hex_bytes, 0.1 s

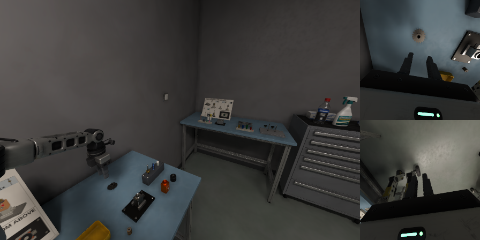R 402 352 9, 0 100 0, 87 0 -50, 14. L -378 447 472, 1 100 -1, 88 -1 -48, 35. Base. Camera 564, 0 33 94, 100 0 0

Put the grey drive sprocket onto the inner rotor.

800800800800800800DF08087A68B780B801800AEF800800800
